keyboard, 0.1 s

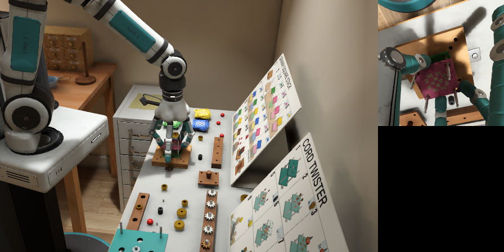R -34 603 966, 0 100 0, 98 -1 21, 54, tips 0 -35 146, 95 -30 143, 21 28 147, -21 29 147, -89 -29 145. Base. Camera 658, 1 49 87, 100 -3 0

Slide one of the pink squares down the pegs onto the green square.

> f2 x15
